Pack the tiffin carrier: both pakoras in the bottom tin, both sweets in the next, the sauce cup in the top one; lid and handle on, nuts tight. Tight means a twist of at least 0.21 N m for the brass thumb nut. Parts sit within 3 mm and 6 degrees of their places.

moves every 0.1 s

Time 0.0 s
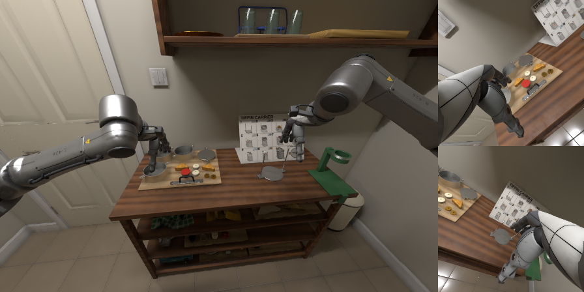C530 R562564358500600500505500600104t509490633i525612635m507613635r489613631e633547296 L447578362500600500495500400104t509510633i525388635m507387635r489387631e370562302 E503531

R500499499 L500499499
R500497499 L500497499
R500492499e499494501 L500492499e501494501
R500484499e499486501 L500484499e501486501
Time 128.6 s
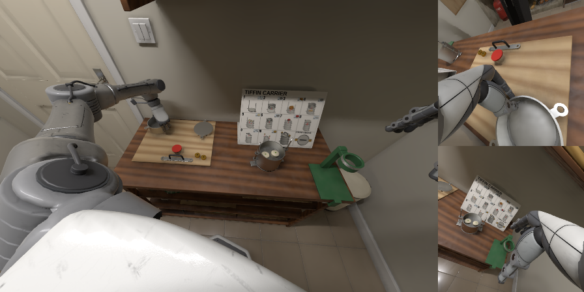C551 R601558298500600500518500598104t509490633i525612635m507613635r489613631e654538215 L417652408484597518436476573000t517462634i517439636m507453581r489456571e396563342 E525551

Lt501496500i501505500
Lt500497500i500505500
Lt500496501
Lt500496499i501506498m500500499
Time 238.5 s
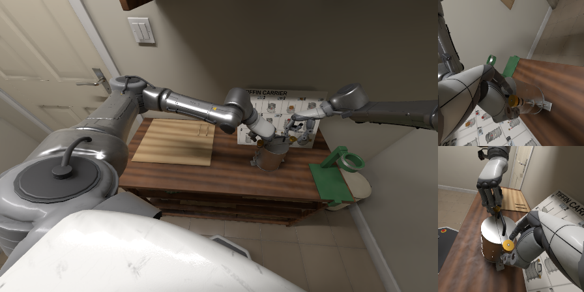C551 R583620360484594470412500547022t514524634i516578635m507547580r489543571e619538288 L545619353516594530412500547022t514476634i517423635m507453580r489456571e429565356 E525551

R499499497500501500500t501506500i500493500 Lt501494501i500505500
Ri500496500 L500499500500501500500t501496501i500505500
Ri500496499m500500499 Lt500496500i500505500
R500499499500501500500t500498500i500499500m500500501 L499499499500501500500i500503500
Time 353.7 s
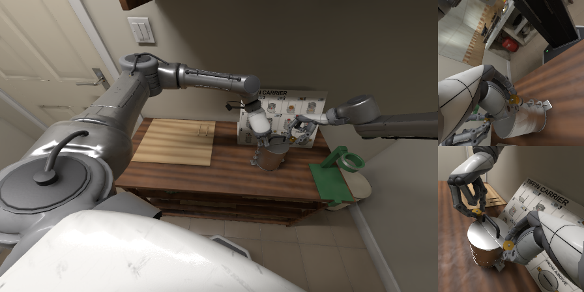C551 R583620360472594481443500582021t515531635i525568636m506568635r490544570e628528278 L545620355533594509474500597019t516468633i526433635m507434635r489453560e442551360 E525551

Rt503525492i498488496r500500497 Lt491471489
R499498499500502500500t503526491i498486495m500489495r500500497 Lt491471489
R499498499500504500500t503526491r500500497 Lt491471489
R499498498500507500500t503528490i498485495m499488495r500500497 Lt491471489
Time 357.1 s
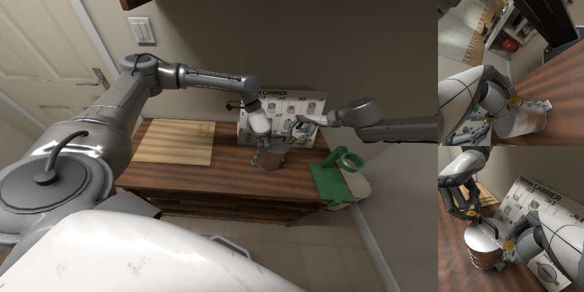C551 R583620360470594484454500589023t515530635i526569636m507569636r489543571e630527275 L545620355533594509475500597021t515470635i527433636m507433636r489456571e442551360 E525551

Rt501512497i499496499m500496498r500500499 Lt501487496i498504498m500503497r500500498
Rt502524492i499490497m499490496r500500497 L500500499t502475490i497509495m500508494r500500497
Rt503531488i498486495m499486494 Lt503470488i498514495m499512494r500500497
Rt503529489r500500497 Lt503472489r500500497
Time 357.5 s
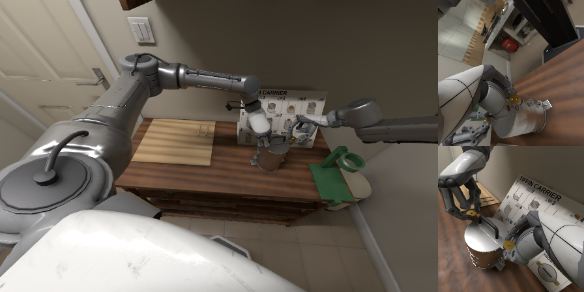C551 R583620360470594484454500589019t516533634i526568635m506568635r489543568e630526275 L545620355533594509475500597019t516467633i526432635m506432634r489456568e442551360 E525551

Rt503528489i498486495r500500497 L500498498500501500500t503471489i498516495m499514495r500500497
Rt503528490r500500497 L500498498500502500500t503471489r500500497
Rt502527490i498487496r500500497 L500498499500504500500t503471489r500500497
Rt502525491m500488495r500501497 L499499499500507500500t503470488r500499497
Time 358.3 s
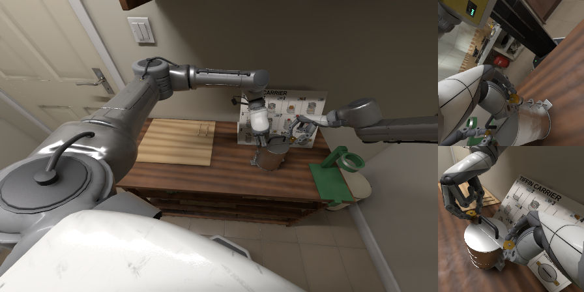C551 R583620360470594484454500589019t516533634i526568635m506568635r489544562e630526275 L545620355534594499502500600019t516467633i526431635m505433635r489455561e450554360 E525551

Rt501521493m500491496r500501499 L499499499500515500500t502471489i497518494r500498499
Rt501521493i498489496m500490496r500502499 Lt502471489m501510495
Rt501521493 Lt502471488
Rt501522493 Lt502471488
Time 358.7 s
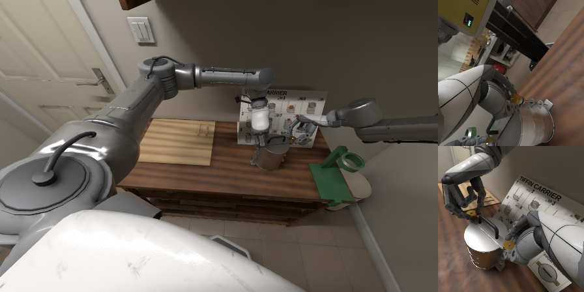C551 R583620360470594484454500589019t516533634i526568635m507568635r489547560e630526275 L546620355534594494515501599018t516467633i526431636m506435634r489453560e454554360 E525551

Rt501522493 Lt501471488
Rt501523492i498488496 Lt501471488
Rt501523492m500489496 Lt501471489
Rt501523492 Lt501471489
Rt501523492 L499499499500500500500t501471489
Rt501523492 Lt501471488
Rt501523492 Lt501471488
Rt501523492 Lt501471488i497519493
Rt501523492 L499499499t501471489
Rt502523492 Lt501471489
Rt502523492 Lt500472489m500509496
Rt502523492 Lt500472489
Rt501522493 Lt500473490i498518494
Rt501511497i499494498m500495498 Lt500487496i499509497m500504498
Rt500499500i500501500m500499500 Lt500501500i499500500m500500499
Rm500501500 Li499499500m500499500
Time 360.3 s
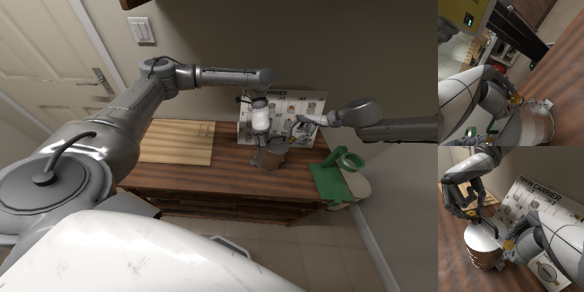C551 R583620360470594484454500589022t515531634i526569635m507569635r489547560e630526275 L546620355534594494515501599021t515468634i526429636m506434634r489453560e454554360 E525551

Ri500501500
Rt500500499m500501500 Lt500500499i500499500m500499500
Rt500499500i500501500m500502500 Lt500501500i500499500m500498500
Rt499495500i500505500m500506500r500499501 Lt499505500i500495500m500494500r500501501
Rt499492500i499509500m500509500r500498505 Lt498509500i500492499m500488500r500502505
Rt499494500i499507500m500506500r500497507 Lt499507500i500494499r500503507
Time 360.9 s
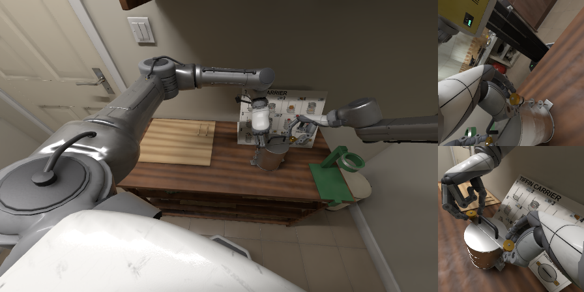C551 R583620360470594484454500589033t515526634i526575635m507575635r489546562e630526275 L546620355534594494515501599032t515474633i526424636m506427635r489454562e454554361 E525551

Rr500497507 Lt499503501i500498500m501494501r500503507
Rr500499506 Lr500501506
hold
hold
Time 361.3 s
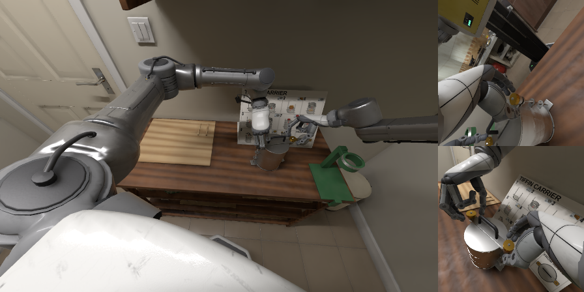C551 R583620360470594484454500589039t514523634i526578635m507578635r489543569e630526275 L546620355534594494515501599040t514477634i526422636m507421636r489457570e454554361 E525551

Rr500500501 Lr500500501
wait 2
L497499499
R499498500 L495499498501501500500
L495499498
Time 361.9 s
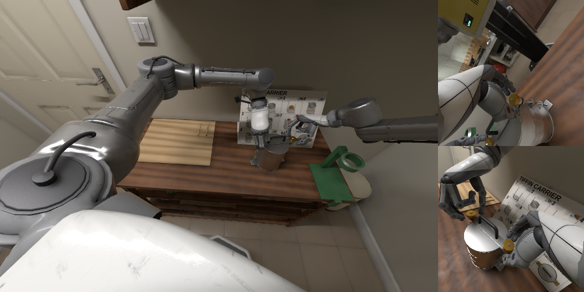C551 R583620360470594484454500589039t514523634i526578635m507578635r489543571e630526275 L545620355534594494515501599039t514477635i526422636m507421636r489456571e454554361 E525551

hold
hold
hold
Rt501503500i500497500m500496500 Lt501495500i500504500m500504500
Rt501507500i500493500m500493500 Lt501492500i500507500m500508500
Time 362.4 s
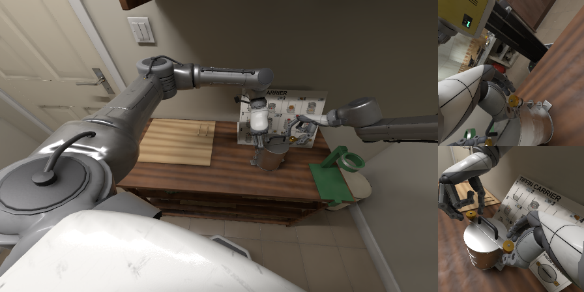C551 R583620360470594484454500589038t514523634i526578635m507577635r489543571e630526275 L544620354534594495516500599037t514476635i526423636m507422636r489456571e453554361 E525551

Rt502509500i500490500m500490500 Lt502489500i500510500m500511500
Rt502511500i500489500m500489500 Lt501495500i500506500m500506500
Rt502510500i500490500m500494500 Lt500500499i500506500m500506500
Rt500500499i500499500m499499500 Lt501492498i499503499m499503498
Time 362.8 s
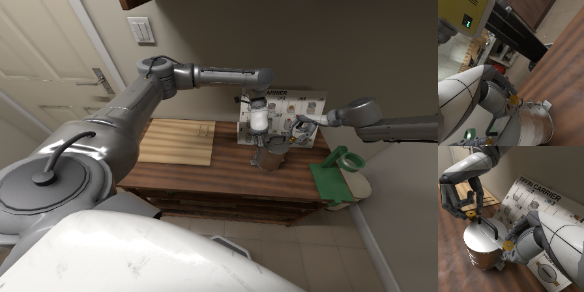C551 R583620360470594484454500589022t515530635i526568636m507568636r489543571e630526275 L544620355534594495516500599023t515470635i526431636m507431636r489456571e453553361 E525551

Rt501512496i499495497m499494496r500500499 Lt502482495i499506498m499507497r500500497
Rt502524491i498489495m499488494r500500497 Lt503474491i498509496m499510494
Rt503532487i497484494m499484492 Lt502477493i499508497m500509496r500500497
Rt503531488i497485495m499486494r500500497 Lt502476492i499509497m500510496r500500497
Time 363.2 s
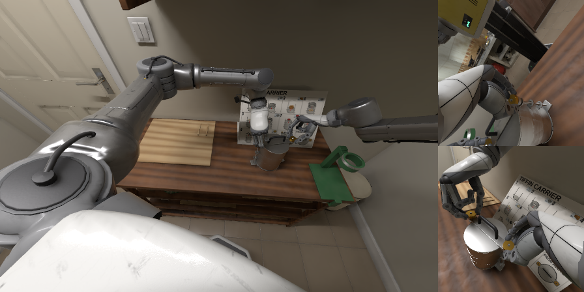C551 R583620360470594484454500589019t515532634i526567635m507567635r489543569e630526275 L544620354534594495516500599020t515468634i525433635m506432635r489456568e453554360 E525551

Rt503531488m499485494r500500497 Lt502473490i498511496m500512495r500500497
Rt503530489i497484495r500500497 Lt502473490r500500497
R499499499t503530488r500500497 Lt502474491r500499497
Rt503530488i498484494r500501497 Lt502475491m499511495r500499497
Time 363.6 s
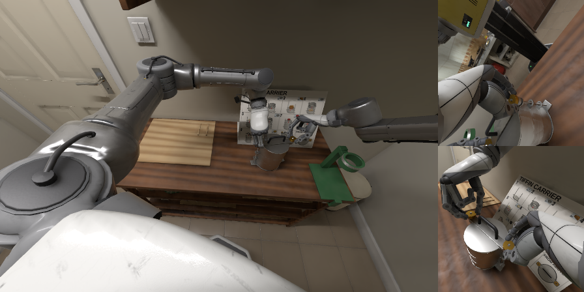C551 R583620360470594484453500589019t516532634i525567635m506566635r489543565e630526275 L545620354534594495516500599020t515468634i525433635m507432635r489456564e453554360 E525551

Rt503531488r500501497 Lt502475491i499510497r500499497
Rt503531488 Lt502475491
R499499499500501500500t502531488r500501498 Lt502476492r500499498
Rt502531488 Lt501476492
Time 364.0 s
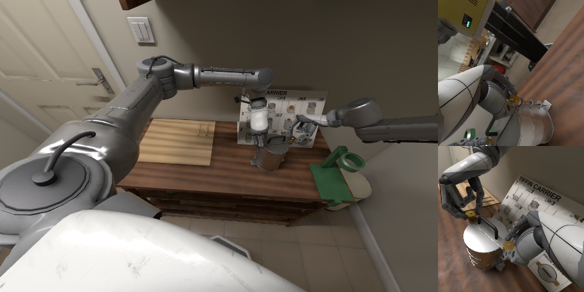C551 R583620360470594484454500589018t516532634i526567635m506566635r489545562e630526275 L544620354534594495516500599020t516468634i526433635m506432635r489455561e453554360 E525551

Rt502531488r500501499 Lt501477492r500498499
R499499499500501500500t502531488r500502499 Lt501477492i498509497m500510496
R499499498500503500500t502531488 Lt501477492
R500499498500505500500t502531488 Lt501477492
R500499498500509500500t502530488 Lt501477492
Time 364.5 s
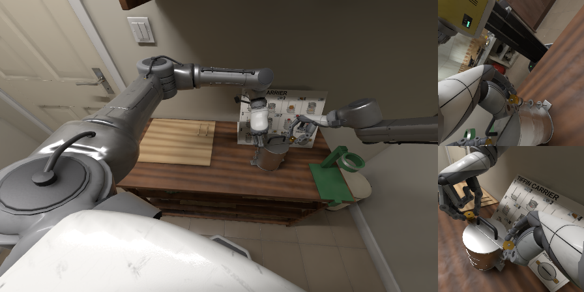C551 R583620360469594485457500590018t516532634i527567635m506566635r489547560e630526274 L544620354534594495516500599020t516468634i526433635m507432635r489453560e453554360 E525551

R500499498500515500500t502530488 Lt501477492
R500499497500519500500t502531488 Lt501477492
R499499497500520500500t502530488 Lt501477492
R499499498500516500500t502530488 Lt501478492
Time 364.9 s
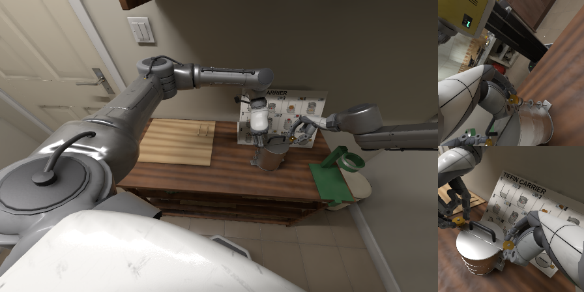C551 R583620360466594493481500598018t516532634i527567635m506567635r489547560e632524271 L544620354534594495516500599020t516468634i526433635m507432635r489453560e453554361 E525551

Rt502530488 Lt501478492
Rt501530488 L499499499t501477492
R499499499500501500500t501530488 Lt501477492
Rt501530488i496484494m501485493 Lt500480493i499508497m499509496
Rt501530488 Lt500483495i499506498m500507497
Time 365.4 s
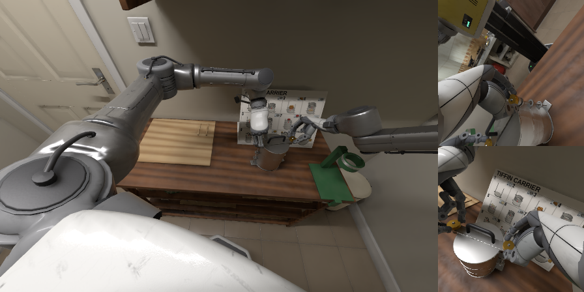C551 R583620360466594496487500599018t516532634i527567635m506567635r489547560e633523270 L544620355534594495516500599020t516468634i526433635m507432635r489453560e453554361 E525551

Rt501530488 Lt500483495
Rt501530488m499485493 Lt500482495i498507498m500508497
Rt501530488 Lt500482495
Rt501530488i495484494 Lt500481494
R499498499500502500500t501530488 Lt500481494
R499499498500509500500t501530488 Lt499482494
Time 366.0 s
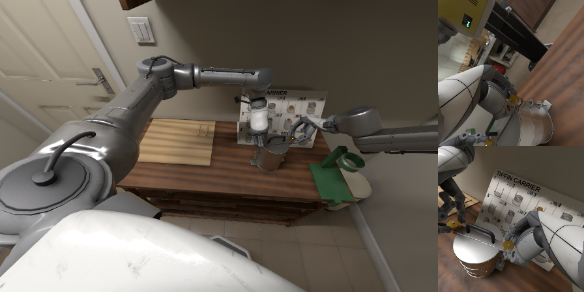C551 R583620360466594496487500599019t516532634i527567635m508567635r489547560e632523270 L544620355534594495516500599020t515468634i525432635m507432635r489453560e453554361 E525551

R499499498500516500500t502530488 Lt499482494i499508498
R498498497500519500500t502530488m499486494 Lt500479493i499510497m499510495
R497499497500518500500t501530488m499488495 Lt500475492i499511497m499512495
R497499498500512500500t501530488i498482493m499489495 Lt501473490i498512496m499513494
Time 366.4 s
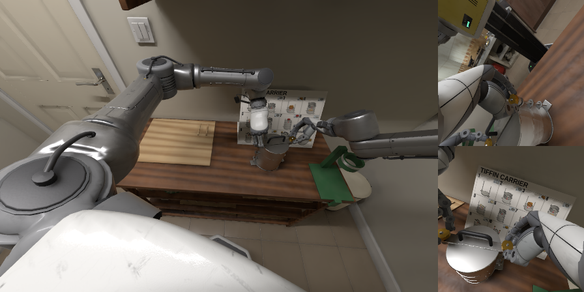C551 R584620360466594504511500599018t516532634i525568636m508565634r489547560e633522269 L544620355534594495516500599020t516468634i526433635m506432635r489453560e453554361 E525551

Rt501530488 Lt500473490
Rt501530488i497482493 Lt500473490
Rt501530488 Lt500474491m500512495
Rt501530489m499490496 Lt500475491
Rt501530489 Lt500475491
Rt501530489 Lt500476491i498511496
Rt501530489 Lt499476492m499511496
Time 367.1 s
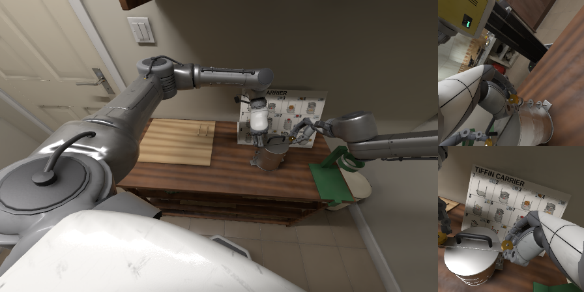C551 R584620360466594505515500599018t516532634i526568636m507564634r489547560e633521269 L544620355534594495516500599019t516468634i526433635m507432635r489453560e453554361 E525551

R499499499500500500500t501530488 Lt499477492i498510497
Rt501530488 Lt499477492
Rt501530488 Lt499477492m500511495
Rt501530488 Lt499477492
R499499499500500500500t501530489i496481493 Lt499477492
Rt501530489 Lt499477492
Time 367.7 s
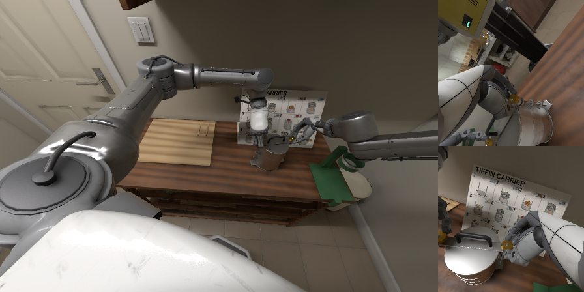C551 R584620360466594505514500599018t516532634i526568636m507564634r489547560e633521269 L544620355534594495516500599020t516468634i526432635m507432635r489453560e453554361 E525551

Rt501530489 Lt499477492
Rt501530488 Lt499477492
R499499499500500500500t501530488 Lt499477492i498511496
Rt501530488 Lt499477492
Rt501530488 Lt499477492
Rt501530488 Lt499477492
Rt501530488 Lt498477492
Rt500517495i499489497m499495498 Lt499487496i499506498m500506497
Rt500502500i500499500m500499500 Lt500499500i500501500m500501500
